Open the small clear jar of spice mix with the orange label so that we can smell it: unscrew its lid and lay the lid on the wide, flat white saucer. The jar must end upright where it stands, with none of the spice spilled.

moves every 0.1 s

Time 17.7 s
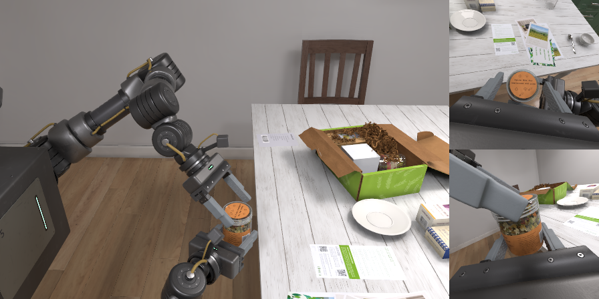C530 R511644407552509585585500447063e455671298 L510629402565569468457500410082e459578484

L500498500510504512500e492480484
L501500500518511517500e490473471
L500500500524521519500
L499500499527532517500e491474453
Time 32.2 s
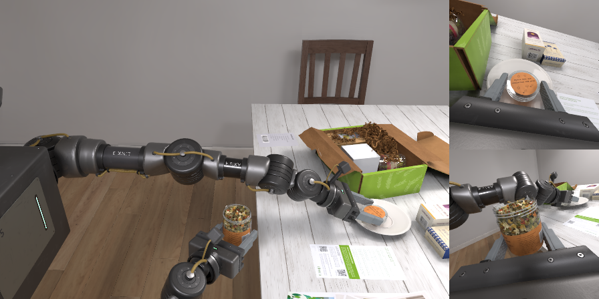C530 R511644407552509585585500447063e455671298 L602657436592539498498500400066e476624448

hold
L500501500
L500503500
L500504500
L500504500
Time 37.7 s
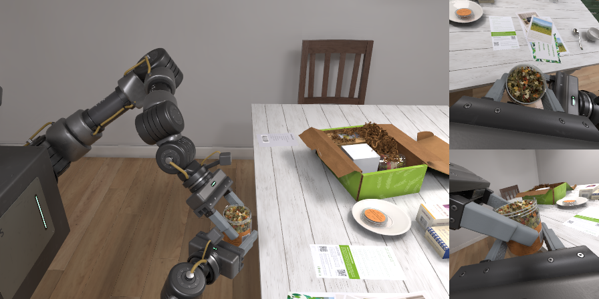C530 R511644407553509584585500447063e454671298 L511639401566568469457500410062e458575482

hold
hold
R499500501500499500517
hold
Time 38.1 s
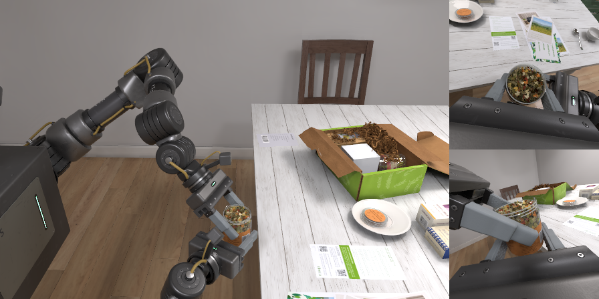C530 R511644407553509585585500447067e454671298 L511639401566568469457500410062e458575482

R500500500
L500500501
R499500498500500500516
R497500495
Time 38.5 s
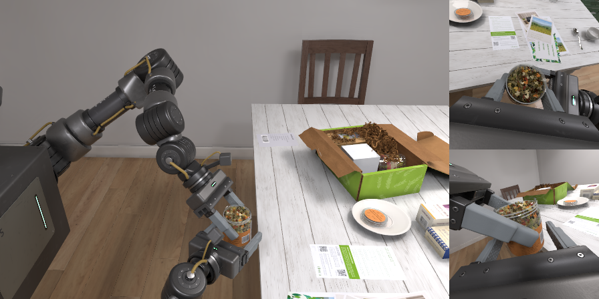C530 R511644407552509585585500448095e454671298 L511639401566568468456500410062e458575482

R493500488 L500499501
R488500479499501500500 L502499504
R482498471498502501500 L506499510
R479496464495504504500 L512500517500499500500
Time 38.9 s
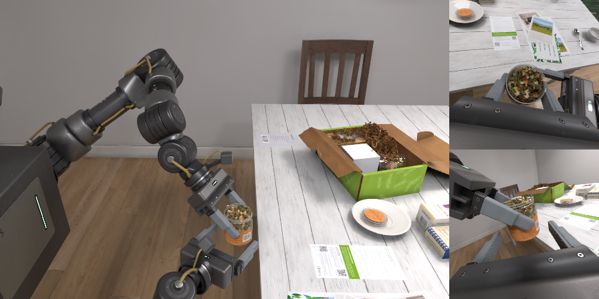C530 R506644399553510584584500446096e451670290 L512639403566568468456500410062e458576484

R478495462491506506500 L520501522499498500500
R480493464488508508500 L530502525499496500500e499510516
R483492469487509509500 L538503525500495500500
R486492473487510510500 L544504523500493499500
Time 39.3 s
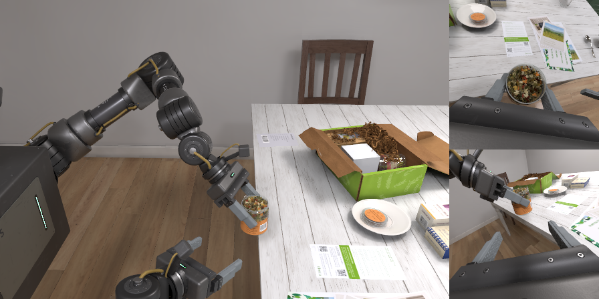C530 R498641385560527576578500438096e453653277 L524640413567569471461500408062e458580490

R488492475487510511500 L548505520500492499500
R488492475488510511500e509419497 L550504519500491499500
R489492476489510511500e502421497 L550504518500491499500e511509484
R490493478490509510500e496431498 L549504518500491499500
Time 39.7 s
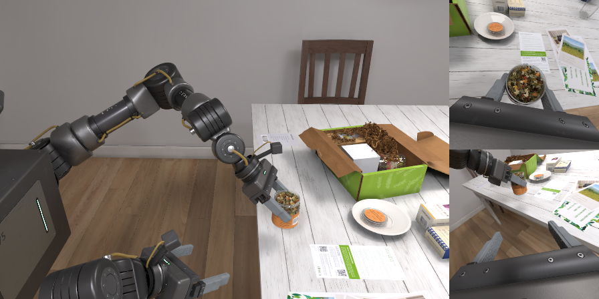C530 R493639375564547561569500428096e456623275 L544643421570569479472500404062e462586486

R492492484492507508500e495445501 L549503517500491499500
R495498489495505506500e495467501 L548509518500491500500
R498498494497503503500e496479501 L548510517500491500500
L542515515500493499500
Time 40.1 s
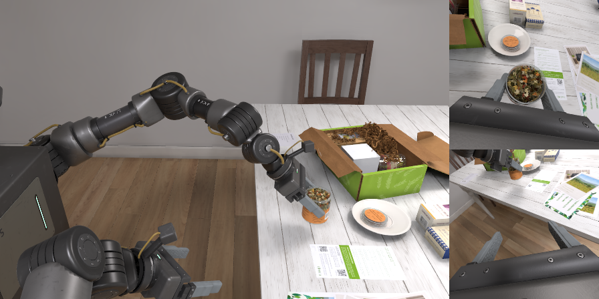C530 R490636370564556552563500422096e454607275 L564645428571569488484499401062e468591476

L532517512500496499500
L522517509500498499500
L513513505
L507510502
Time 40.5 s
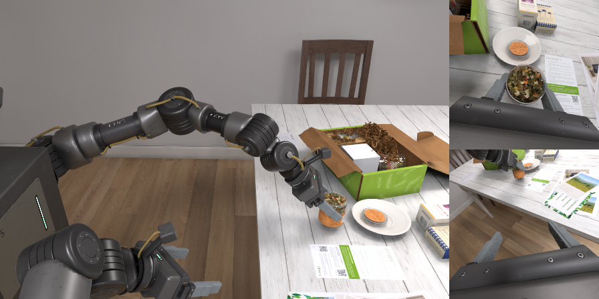C530 R490636370564557552563500422096e454606275 L574652432572568491488500401062e471598470

L504506501
L502504501
L501502501
hold
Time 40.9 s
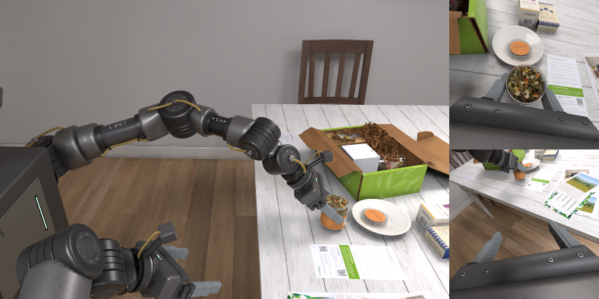C530 R490636370564557552563500422096e454606275 L576654433573568491488500401062e472600470

hold
L500499499
hold
hold
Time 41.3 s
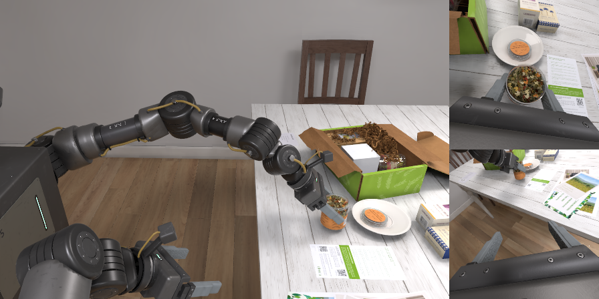C530 R490636370564557552563500422096e454606275 L576654433573568491488500401062e472600470

hold
hold
hold
L499499500
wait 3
L500500500
L500502500
L500504500
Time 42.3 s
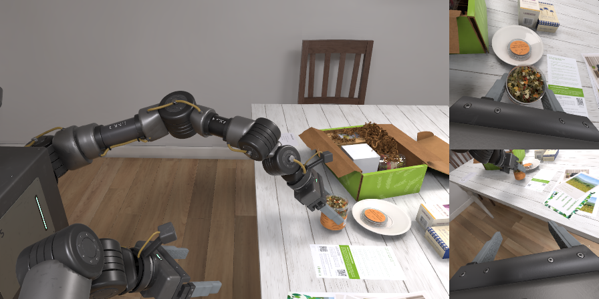C530 R490636370564557552563500422096e454606275 L576655433573568491488500401062e472600470

L500504500
L500504500
L499504500
L499504500
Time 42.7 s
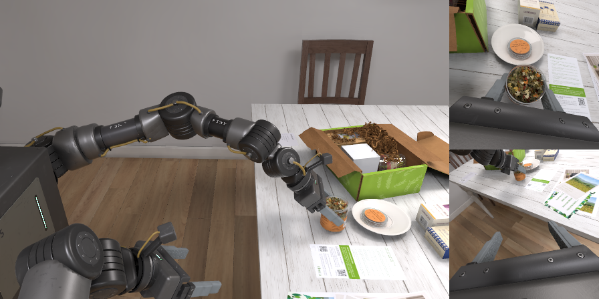C530 R490636370564557552563500422096e454606275 L576656433573568491488500401062e472601470

L500500500
hold
hold
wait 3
L499500500500500500516
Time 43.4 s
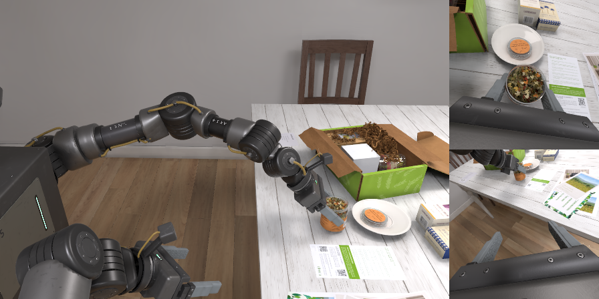C530 R490636370564557552563500422096e454606275 L576656433573568491488500401062e472601470

hold
hold
hold
hold
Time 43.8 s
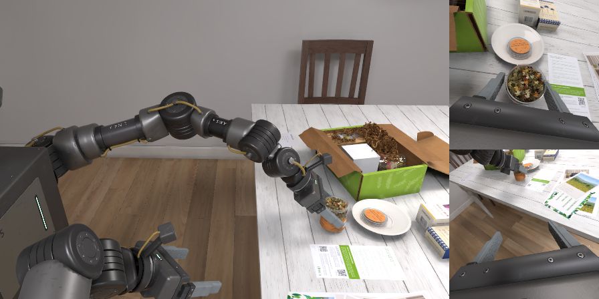C530 R490636370564557552563500422096e454606275 L576656433573568491488500401078e472601470

hold
L500499500500500500510
L497496500
L493490501
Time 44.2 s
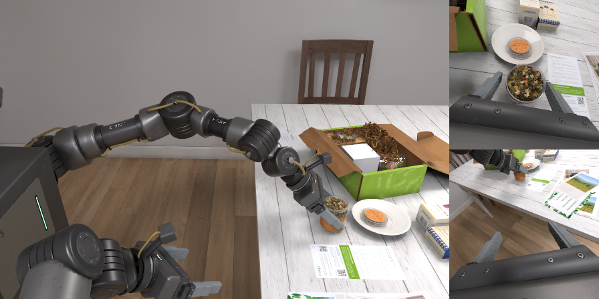C530 R490636370564557552563500422096e454606275 L575655433573568491488500401088e472601470

L486482503
L479475505500499500500
L473469509
L470464514501499501500
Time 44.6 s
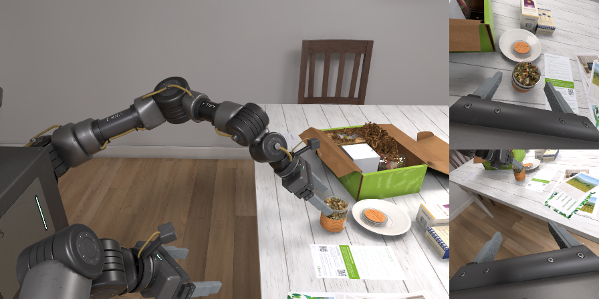C530 R490636370564557552563500422096e454606275 L566644436573568492489500401088e468593478

L469464521501499502500
L469465525500498502500
L470467528500498502500
L471468529500498502500
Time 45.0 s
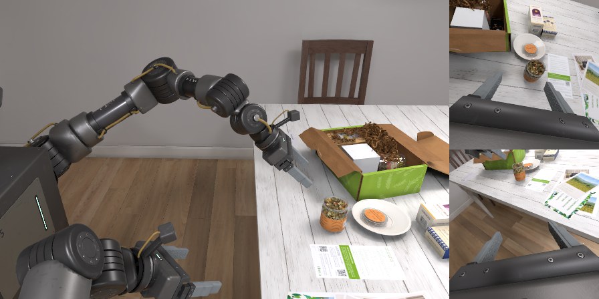C530 R490636370564557552563500422096e454606275 L554630446572569494491500400088e460583490

L474472526500498502500
L479477521500498502500
L486485514
L492491509500499501500e491492505
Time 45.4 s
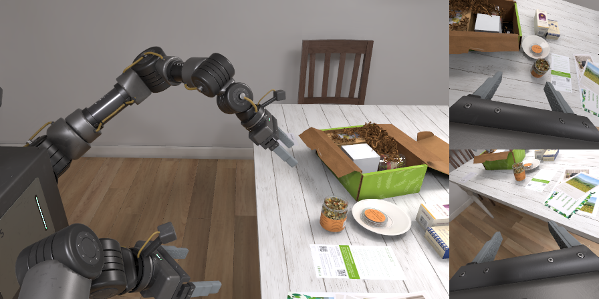C530 R490636370564557552563500422096e454606275 L546622454571570495493500400088e452578497

L496497504
hold
hold
hold
